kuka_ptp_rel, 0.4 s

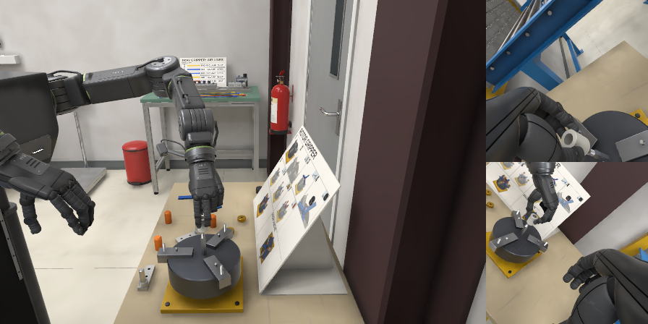R joints -46 108 59 131 86 -59 36, 442 -221 274, 0 0 -100, 91 42 0, 55, tips 12 5 105, 18 73 105, 3 73 105, -10 73 102, -23 75 91. L joints 101 23 -110 84 105 -38 -5, 577 -10 175, 0 0 -100, -49 87 0, 14, tips 12 -24 104, 20 -51 106, 4 -51 105, -9 -35 47, -18 -35 43. Torso joints 732. Base. Camera 816 -560 542, -24 90 -38, 97 26 -1

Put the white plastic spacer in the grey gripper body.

R: GRIP(54.5)
L: PTP_REL {A1 -1.32, A2 0.10, A3 -0.51, A4 0.07, A5 -1.19, A6 1.21, A7 0.18}
L: GRIP(0.4)
